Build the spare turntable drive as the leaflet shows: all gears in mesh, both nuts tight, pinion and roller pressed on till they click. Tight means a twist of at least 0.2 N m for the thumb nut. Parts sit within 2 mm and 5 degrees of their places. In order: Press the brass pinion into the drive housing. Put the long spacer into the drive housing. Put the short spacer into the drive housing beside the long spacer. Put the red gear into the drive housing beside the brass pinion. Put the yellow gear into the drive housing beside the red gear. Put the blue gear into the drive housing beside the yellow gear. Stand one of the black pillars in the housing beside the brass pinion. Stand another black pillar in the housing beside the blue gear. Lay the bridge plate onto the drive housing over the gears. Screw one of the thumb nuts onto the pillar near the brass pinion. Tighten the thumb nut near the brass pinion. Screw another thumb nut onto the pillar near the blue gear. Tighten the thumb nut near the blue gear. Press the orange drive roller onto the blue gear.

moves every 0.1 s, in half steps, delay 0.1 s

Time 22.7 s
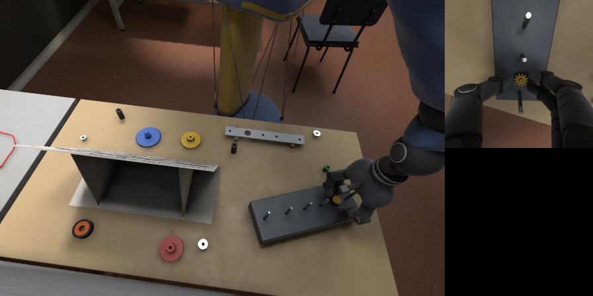C557 R587648304498600503477497597032t500472676i515527678m485527678e525483351

R498480503
R501472503
R503466502
R502460504
R501452503
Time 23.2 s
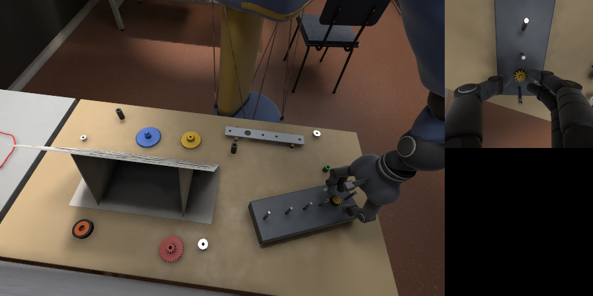C557 R588641304498600502477497597032t500472676i515527678m485527678e523479353

R501446503500506500500
R501442505500512500500
R502448517499520502500
R502458532499528502500
R506476545500532500500
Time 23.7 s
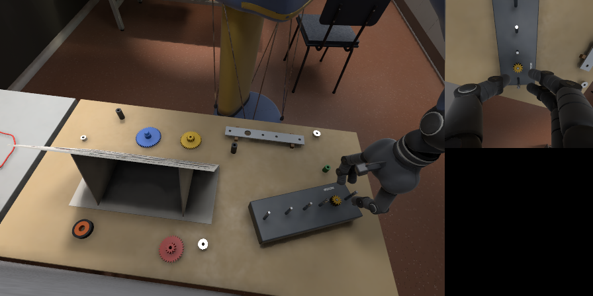C557 R588627309499600502494498600032t500472676i515527678m485527678e517473357

R508492553500532500500
R508502558500530500500
R510502559500530500500e489510498
R511502560500532500500
R511502560500532500500
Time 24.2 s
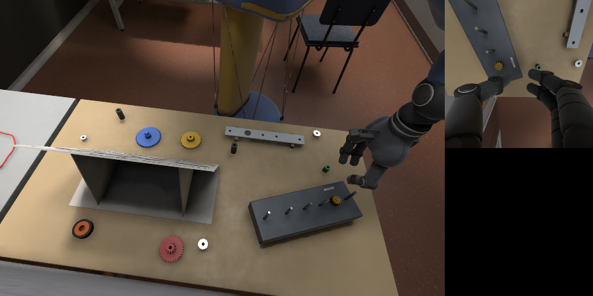C557 R591628322499600501521499598032t500472676i515527678m485527678e511474358

R509510556500532500500
R508518553500530500500
R506528545498530499500
R505538535498532499500
R503544523500532500500
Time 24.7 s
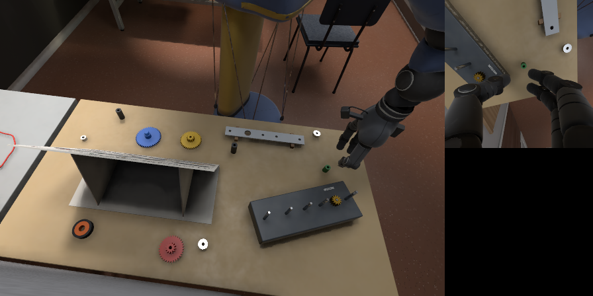C557 R593636335500600500551500586032t500472676i515527678m485527678e510480355

R501550514500530500500
R499550509499526497500
R499546506499520497500
R497536505
R500528504500502500500
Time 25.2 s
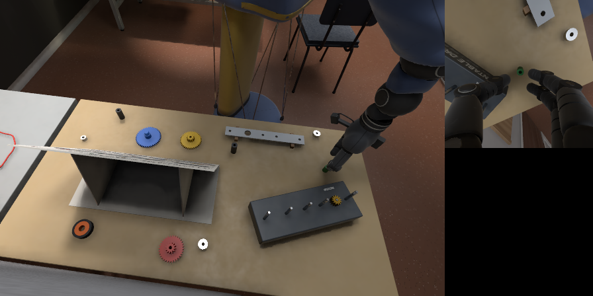C557 R593648336500600500566500575032t500472676i515527678m485527678e512489351

R501520503
R502514501
R499506502
hold
hold
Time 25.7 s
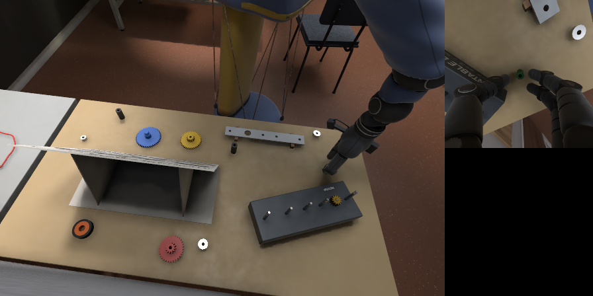C557 R593652336500600500566500575032t500472676i515527678m485527678e514491350

hold
R499504502t500504500i500496500m500496500
R499510502t500502500i500499500m500499500
R499516502t500506498i500495499m500495499
R498518503t500501500i500499500m500499500
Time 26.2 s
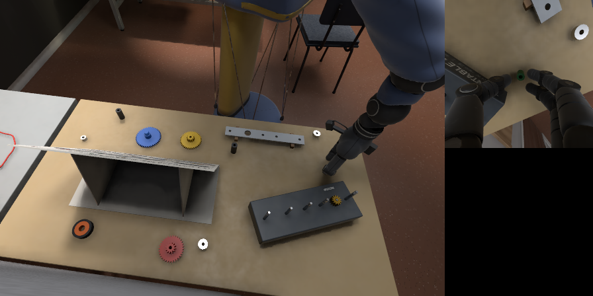C557 R593655336500600500566500575025t500476676i515524677m485524677e515492349

R498518503t500506499i500495499m500495499
R501516503t500499502i500499501m500499501
R501514503t500503499i500497499m500497499
R501512503t500498501i500501501m500501501
R501506503
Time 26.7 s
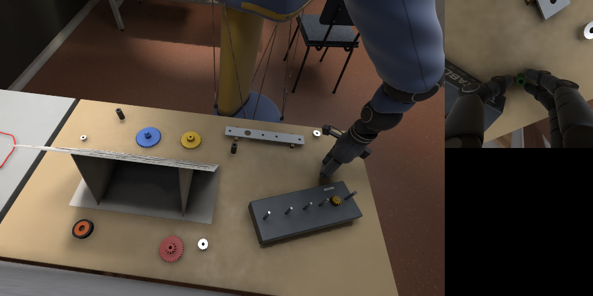C557 R593660336500600500566500575020t500478676i515521677m485521677e517495347

hold
hold
Rt500499500
Rt500504500i500495500m500495500
R498496503t500505500
Ri500494500m500494500
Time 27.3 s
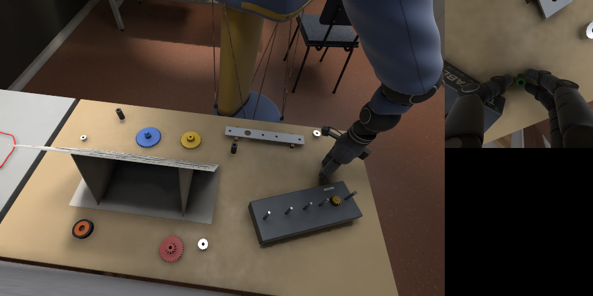C557 R593660336500600500566500575020t500478677i515521678m485521678e517495347

R500496504t500505500i500494500m500494500
Rt500505500i500494500m500494500
Rt500505500i500494500m500494500
Rt500505500i500494500m500494500
Rt500501499i500498499m500498499
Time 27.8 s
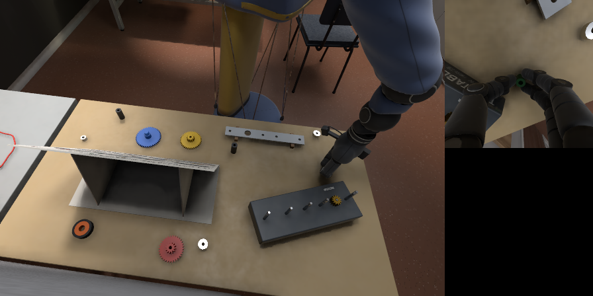C557 R593660336500600500566500575006t500485677i515513679m485513679e517495347

Rt500504498i500497498m500497498
Rt500507496i500495497m500495497
Rt500509496m500494497
Rt500508497i500495498
hold
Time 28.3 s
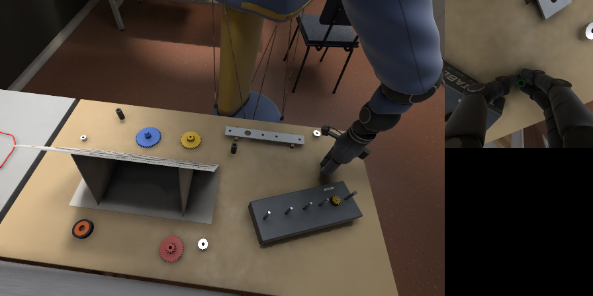C557 R593660336500600500566500575002t500487676i515510677m485513678e517495347

Rt500506498m500493497
Ri500498499m500492497
hold
R499488502
R498476503
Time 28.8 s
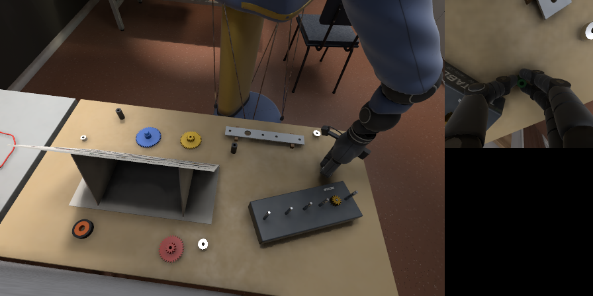C557 R593660336500600500566500575002t500487676i515510677m485513678e517495348

R500466504
R500458504
R501448503
R502438501
R499430497500492500500
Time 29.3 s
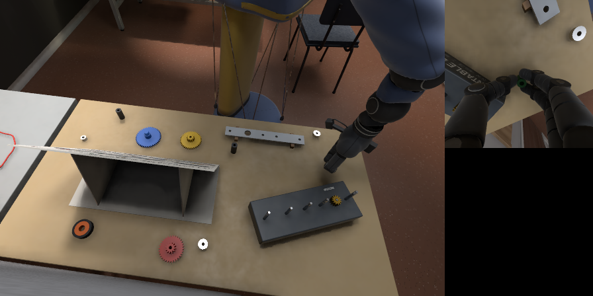C557 R593650336501600500566500575002t500487676i515510677m485513678e511489351

R494428494500482500500
R480432486499474502500e478462522
R470440476499470502500e475464523
R459452467501468503500
R451466460501468503500
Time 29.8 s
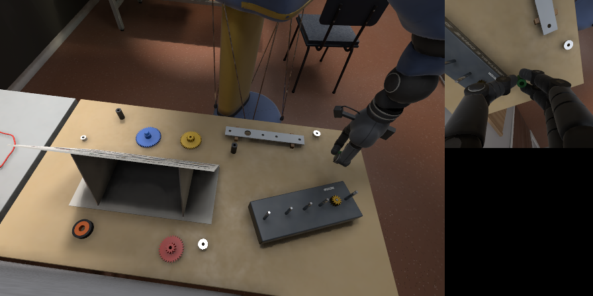C557 R587632331501600500546500589002t500487676i515510677m485513678e503479358

R450476455500468500500
R451480453500468500500i500499500
R449478452499468502500
R448478451499468502500
R448482451499468502500
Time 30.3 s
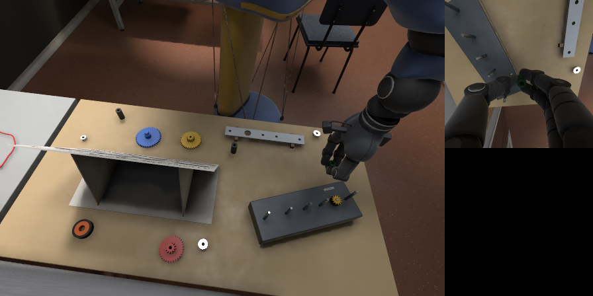C557 R575627319501600501520499598002t500487676i515510677m485513678e494476362

R448488451499468502500e498488508
R449492452497470501500e500490507
R450494455497470501500
R451496457500470500500
R454498459500472500500
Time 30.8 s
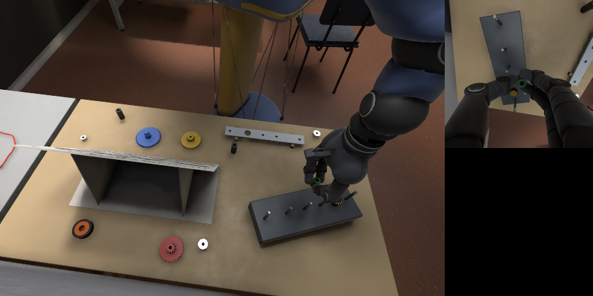C557 R561625305500600500490500600002t500487676i515510677m485513678e493472365

R458502464497480501500
R466502471497488501500
R475502479499494502500
R482500487
R490498494m500491497
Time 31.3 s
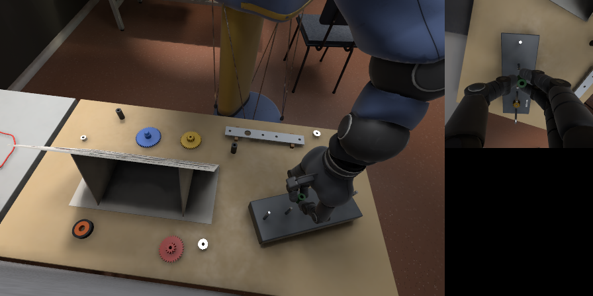C557 R551626296500600501476499597002t500487676i515510677m485513678e493473365

R496496502498500499500
R500496504
hold
R501498503
R502504501502500501500
